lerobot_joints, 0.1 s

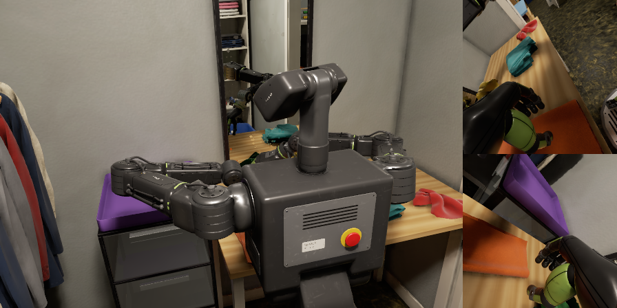R joints 80 36 -86 89 83 -39 -22, 579 -55 932, 30 7 -95, 34 93 17, 40, tips 15 20 124, 21 74 126, 4 75 125, -12 75 122, -27 77 109. L joints 89 40 -101 131 73 -46 15, 315 14 917, 0 0 -100, -17 99 0, 40, tips 15 -20 124, 21 -74 125, 4 -75 125, -13 -75 122, -27 -77 109. Torso joints 405. Base. Camera -609 303 1580, 90 -18 -40, -22 -97 -6
{"right_j1.pos": 79.6, "right_j2.pos": 36.4, "right_j3.pos": -85.6, "right_j4.pos": 89.4, "right_j5.pos": 83.0, "right_j6.pos": -39.0, "right_j7.pos": -21.8, "right_grip.pos": 42, "right_thumb_x.pos": 14.6, "right_thumb_y.pos": 19.5, "right_thumb_z.pos": 124.1, "right_index_x.pos": 21.1, "right_index_y.pos": 74.5, "right_index_z.pos": 125.6, "right_middle_x.pos": 3.8, "right_middle_y.pos": 74.5, "right_middle_z.pos": 125.2, "right_ring_x.pos": -12.5, "right_ring_y.pos": 75.1, "right_ring_z.pos": 121.6, "right_little_x.pos": -27.3, "right_little_y.pos": 76.8, "right_little_z.pos": 109.3, "left_j1.pos": 89.3, "left_j2.pos": 40.3, "left_j3.pos": -100.8, "left_j4.pos": 130.7, "left_j5.pos": 72.9, "left_j6.pos": -45.6, "left_j7.pos": 14.8, "left_grip.pos": 42, "left_thumb_x.pos": 14.8, "left_thumb_y.pos": -19.6, "left_thumb_z.pos": 124.4, "left_index_x.pos": 21.2, "left_index_y.pos": -74.3, "left_index_z.pos": 125.3, "left_middle_x.pos": 3.7, "left_middle_y.pos": -74.6, "left_middle_z.pos": 125.1, "left_ring_x.pos": -12.9, "left_ring_y.pos": -75.1, "left_ring_z.pos": 122.0, "left_little_x.pos": -27.2, "left_little_y.pos": -76.9, "left_little_z.pos": 109.5, "t1.pos": 405.4, "forward.pos": 0.0, "left.pos": 0.0, "turn_left.pos": 0.0}

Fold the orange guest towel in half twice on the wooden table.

{"right_j1.pos": 79.6, "right_j2.pos": 36.4, "right_j3.pos": -85.6, "right_j4.pos": 89.4, "right_j5.pos": 83.0, "right_j6.pos": -39.0, "right_j7.pos": -21.7, "right_grip.pos": 42, "right_thumb_x.pos": 14.8, "right_thumb_y.pos": 19.3, "right_thumb_z.pos": 124.1, "right_index_x.pos": 21.1, "right_index_y.pos": 74.6, "right_index_z.pos": 125.6, "right_middle_x.pos": 3.8, "right_middle_y.pos": 74.6, "right_middle_z.pos": 125.2, "right_ring_x.pos": -12.4, "right_ring_y.pos": 75.2, "right_ring_z.pos": 121.6, "right_little_x.pos": -27.3, "right_little_y.pos": 76.9, "right_little_z.pos": 109.3, "left_j1.pos": 89.0, "left_j2.pos": 41.3, "left_j3.pos": -101.7, "left_j4.pos": 131.0, "left_j5.pos": 72.7, "left_j6.pos": -44.6, "left_j7.pos": 13.9, "left_grip.pos": 42, "left_thumb_x.pos": 15.0, "left_thumb_y.pos": -19.3, "left_thumb_z.pos": 124.5, "left_index_x.pos": 21.2, "left_index_y.pos": -74.4, "left_index_z.pos": 125.3, "left_middle_x.pos": 3.8, "left_middle_y.pos": -74.7, "left_middle_z.pos": 125.1, "left_ring_x.pos": -12.9, "left_ring_y.pos": -75.1, "left_ring_z.pos": 122.0, "left_little_x.pos": -27.3, "left_little_y.pos": -77.1, "left_little_z.pos": 109.5, "t1.pos": 405.5, "forward.pos": 0.0, "left.pos": 0.0, "turn_left.pos": 0.0}
